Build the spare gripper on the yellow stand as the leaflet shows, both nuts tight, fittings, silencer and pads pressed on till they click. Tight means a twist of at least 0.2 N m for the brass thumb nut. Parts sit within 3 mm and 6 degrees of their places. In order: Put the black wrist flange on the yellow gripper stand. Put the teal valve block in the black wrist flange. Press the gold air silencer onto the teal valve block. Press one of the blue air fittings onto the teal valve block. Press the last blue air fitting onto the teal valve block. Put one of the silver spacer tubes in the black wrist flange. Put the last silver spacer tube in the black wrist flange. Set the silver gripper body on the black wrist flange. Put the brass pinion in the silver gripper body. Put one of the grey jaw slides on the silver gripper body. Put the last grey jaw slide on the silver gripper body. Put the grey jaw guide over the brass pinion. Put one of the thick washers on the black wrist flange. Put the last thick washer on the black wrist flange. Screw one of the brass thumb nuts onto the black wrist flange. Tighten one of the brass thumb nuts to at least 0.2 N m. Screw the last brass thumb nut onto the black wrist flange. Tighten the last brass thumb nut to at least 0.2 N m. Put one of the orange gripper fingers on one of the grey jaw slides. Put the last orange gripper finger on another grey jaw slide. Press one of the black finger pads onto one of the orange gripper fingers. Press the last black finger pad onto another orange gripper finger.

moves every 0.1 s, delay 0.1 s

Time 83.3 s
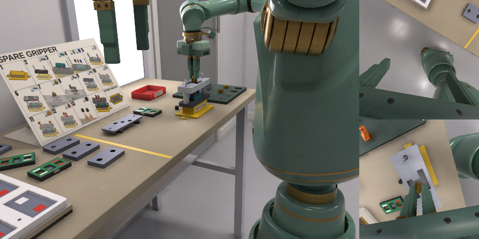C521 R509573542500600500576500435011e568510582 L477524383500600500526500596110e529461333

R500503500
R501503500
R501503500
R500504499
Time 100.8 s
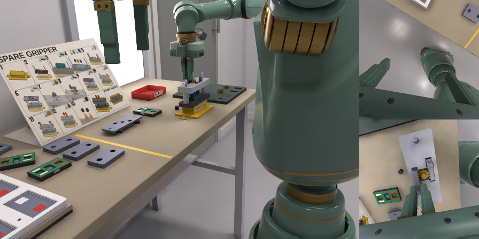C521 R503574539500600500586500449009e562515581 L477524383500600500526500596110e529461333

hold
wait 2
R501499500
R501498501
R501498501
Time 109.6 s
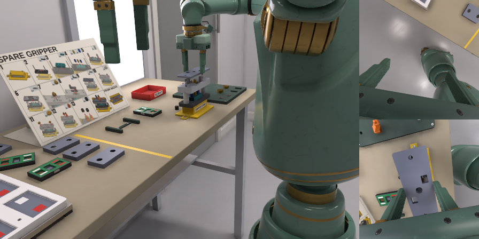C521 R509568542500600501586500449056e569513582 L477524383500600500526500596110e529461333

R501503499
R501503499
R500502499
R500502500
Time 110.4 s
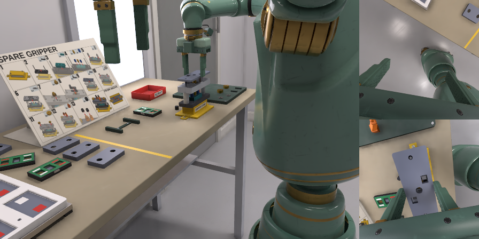C521 R509572542500600501586500449056e569514582 L477524383500600500526500596110e529461333

R500505500
R500505500
R500504500
R500504500
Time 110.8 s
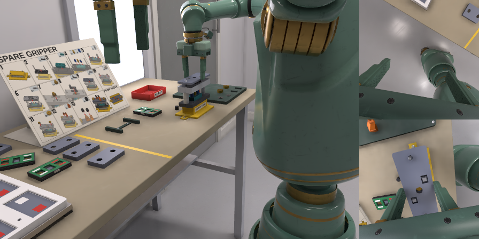C521 R509574542500600501586500449056e568515582 L477524383500600500526500596110e529461333

R501505500
R501505500
R500503500
R500501500
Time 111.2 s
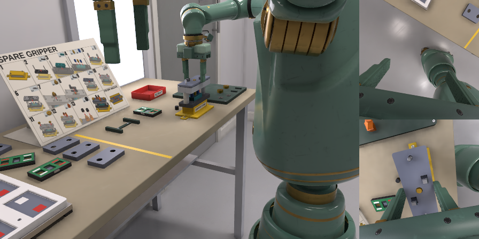C521 R509576542500600501586500449056e568515582 L477524383500600500526500596110e529461333

hold
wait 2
R500501500500500500515
R500501500500500500511
R500500500
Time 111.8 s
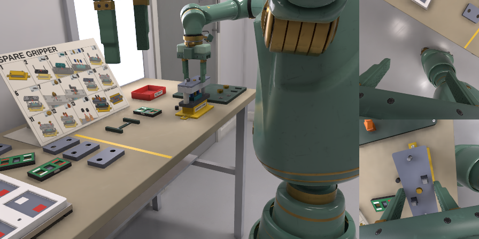C521 R509577542500600501586500449070e568515582 L477524383500600500526500596110e529461333

hold
hold
hold
R501492500
R503483501
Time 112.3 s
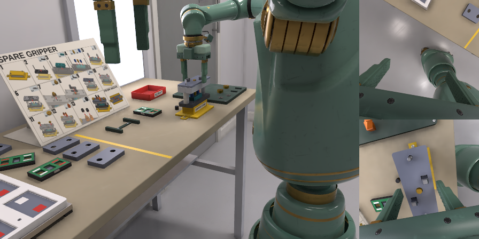C521 R509576542500600501586500449067e568515582 L477524383500600500526500596110e529461333

R508475507
R515473515
R525481525
R533493532500500500467
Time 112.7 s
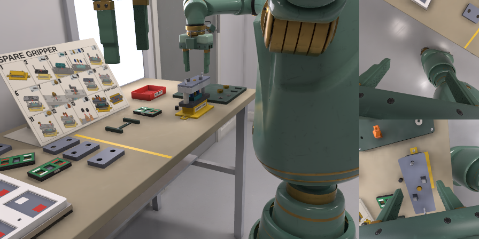C521 R512567545500600501586500449067e574513583 L477524383500600500526500596110e529461333

R537504533
R538513532
R535521532
R533527532
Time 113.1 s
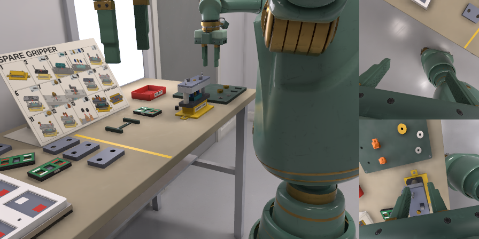C521 R529569562499600500586501449034e602514579 L477524383500600500526500596110e529461333

R530531530
R528533526500500500500
R522535520e516503492
R516534514e509505495
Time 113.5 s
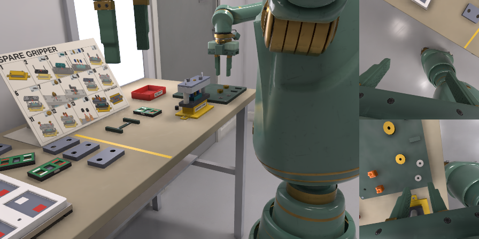C521 R541583574500600500586500449034e613515574 L477524383500600500526500596110e529461333

R510528508
R505520503
R501509500
R500502500
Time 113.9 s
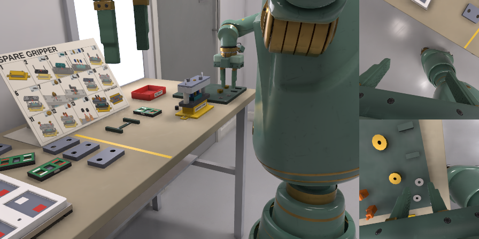C521 R545594578500600500586500449034e613516574 L477524383500600500526500596110e529461333

hold
hold
R501506500
R501512500
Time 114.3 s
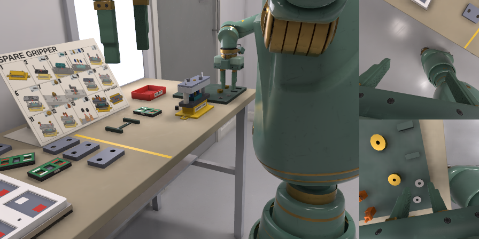C521 R545595578500600500586500449034e613516574 L477524383500600500526500596110e529461333

R500514500
R500513500
R500509500
R500506499
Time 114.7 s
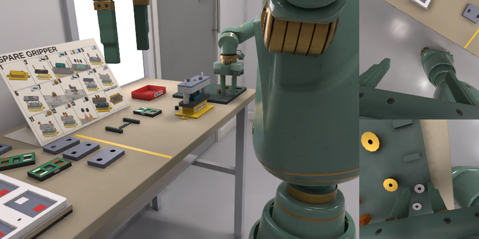C521 R545601578500600500586500449034e611516575 L477524383500600500526500596110e529461333

R500503499
R499501500
R499501500500500500478
hold
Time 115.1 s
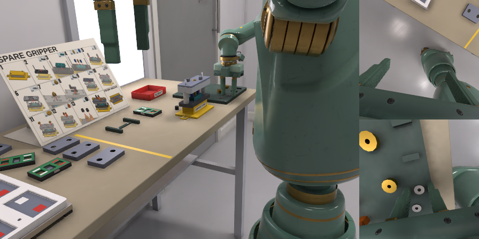C521 R545602578500600500586500449031e610516576 L477524383500600500526500596110e529461333

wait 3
R500501500
hold
hold
R500492500
R498482498
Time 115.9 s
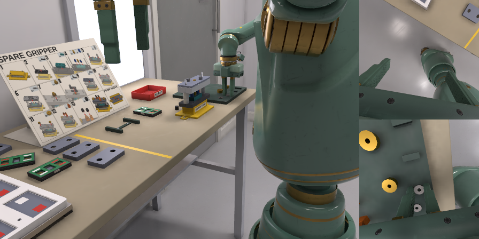C521 R544601578500600500586500449019e611516576 L477524383500600500526500596110e529461333

R492471493
R484463487e497501502
R477460484
R473460482
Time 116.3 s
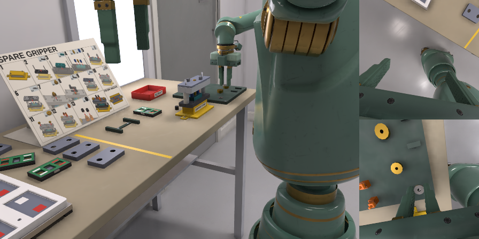C521 R538586573499600501586501449019e609516576 L477524383500600500526500596110e529461333

R471463479
R471465477
R471468477
R471472477
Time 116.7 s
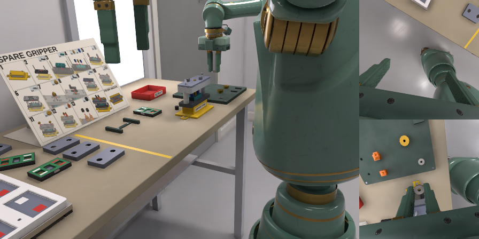C521 R526570563500600501586500449019e596514581 L477524383500600500526500596110e529461333

R474479479
R479488482500500500500
R488499489
R495507496
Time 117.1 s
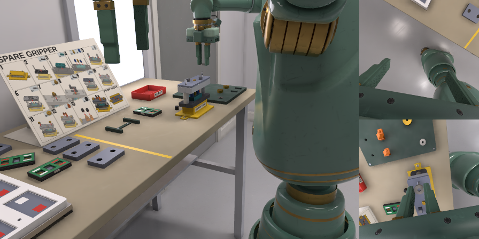C521 R517565555500600501586500449019e584513583 L477524383500600500526500596110e529461333

R499510499
R500509500
R500506500
hold
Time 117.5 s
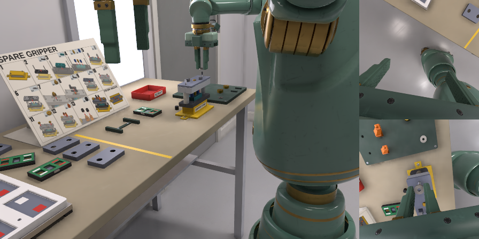C521 R517569555500600500586500449019e583514583 L477524383500600500526500596110e529461333

hold
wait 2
R501501500
R501503500501500499500
R501503500
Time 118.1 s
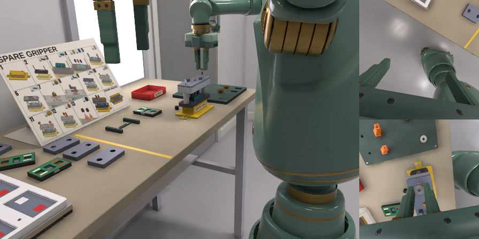C521 R517569555500600500586500449019e584514583 L477524383500600500526500596110e529461333

R500503500500500500500
R500503500
R501504500
R500504500
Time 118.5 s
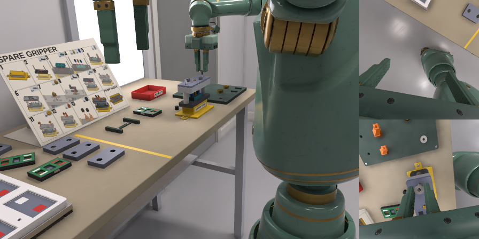C521 R517570555501600501586500449019e583514583 L477524383500600500526500596110e529461333

R500503500
R500504500
R500505500
R501505499
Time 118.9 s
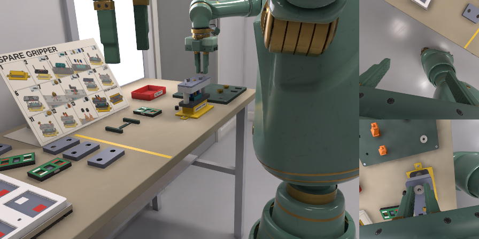C521 R517573555501600501586500449019e583515583 L477524383500600500526500596110e529461333

R501504499
R500504500
R500504500
hold
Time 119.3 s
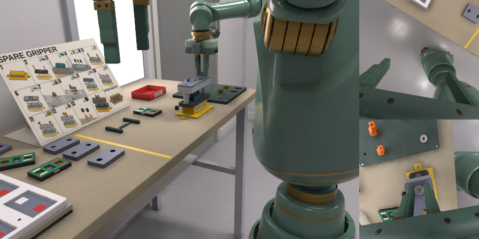C521 R517575555501600501586500449019e583515583 L477524383500600500526500596110e529461333

hold
hold
hold
R501499500500500500515
R501499500500500500507
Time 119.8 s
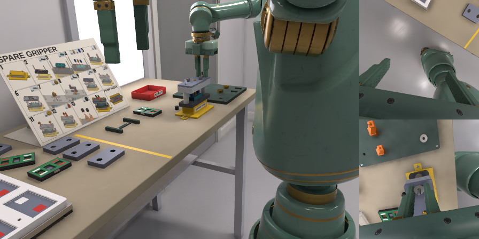C521 R517575555501600501586500449019e583515583 L477524383500600500526500596110e529461333

hold
hold
hold
hold
R500490500
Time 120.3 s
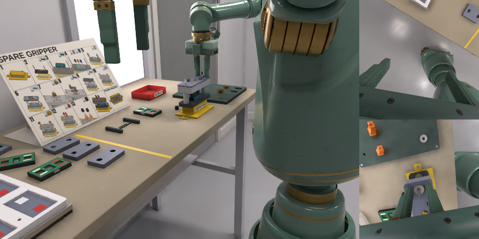C521 R517575555501600501586500449026e583515583 L477524383500600500526500596110e529461333

R501481501500499500500
R507478506500495500500
R514482512500491500500
R524499520500488500500
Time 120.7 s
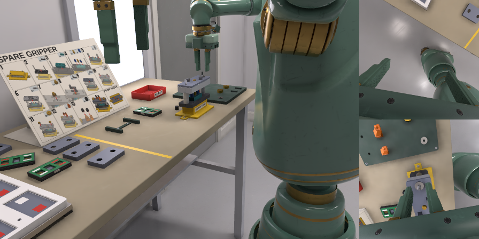C521 R519567557500600501589500454026e588514582 L477524383500600500526500596110e529461333

R531518525499486500507
R530531523499486500500
R525537518500487500500e527505491 Le500499500
R520540514500490500500
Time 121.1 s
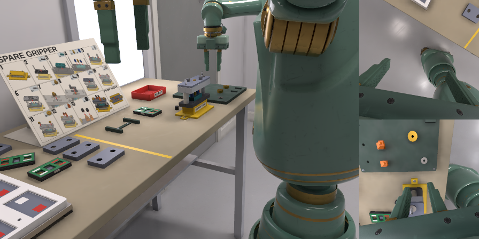C521 R531577567500600500596500473033e603515579 L477524383500600500526500596110e529461333

R515538510500493500500
R510531506
R504521503
R501511500
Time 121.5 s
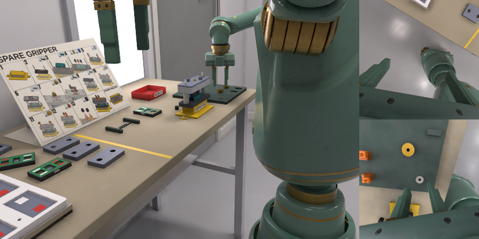C521 R536591571500600500598500482033e605516578 L477524383500600500526500596110e529461333

hold
hold
hold
R500505499
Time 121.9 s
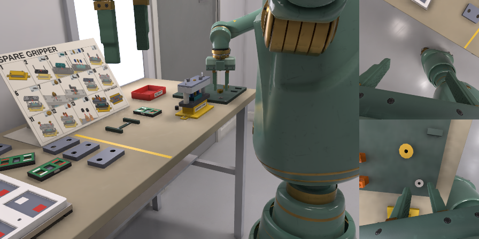C521 R536594571500600500598500481033e604516578 L477524383500600500526500596110e529461333

R500512498
R500514498
R500513499
R501510500
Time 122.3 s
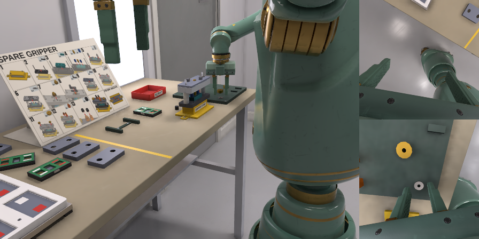C521 R536599570500600500598500481033e602516579 L477524383500600500526500596110e529461333

R501507500
R501504500
hold
hold
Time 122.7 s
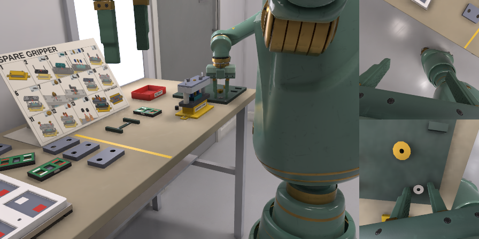C521 R536602570500600500598500481033e601516579 L477524383500600500526500596110e529461333

R500499500500499500478
hold
hold
hold
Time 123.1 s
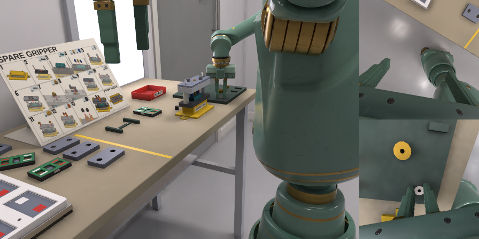C521 R536602570500600500598500482018e601516579 L477524383500600500526500596110e529461333

hold
hold
R500490500500500500490
R499479500
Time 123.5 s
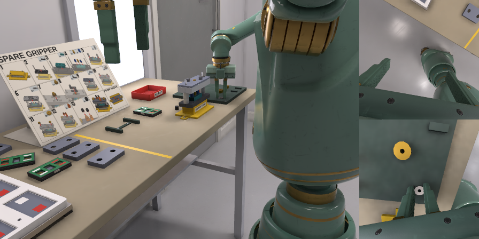C521 R536601570500600500598500482018e601516579 L477524383500600500526500596110e529461333

R497467498
R495457494
R492452488e502499500
R488452483e492501503
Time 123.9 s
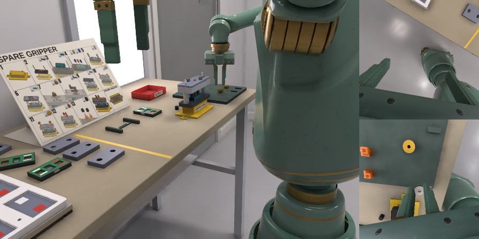C521 R534585569500600500598500482018e605515578 L477524383500600500526500596110e529461333

R480458476
R474464471
R471470468500500500500
R471476465
